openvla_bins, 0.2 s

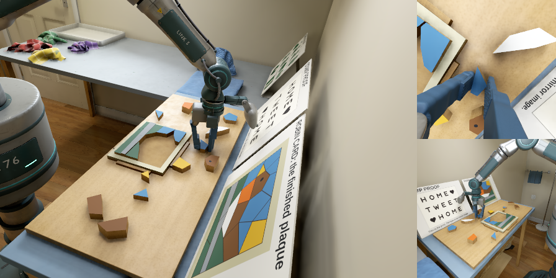R -1 24 871, -9 81 58, 100 6 7, 25. Camera 554, 9 -81 -58

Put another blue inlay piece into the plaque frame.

128 126 126 128 128 128 62
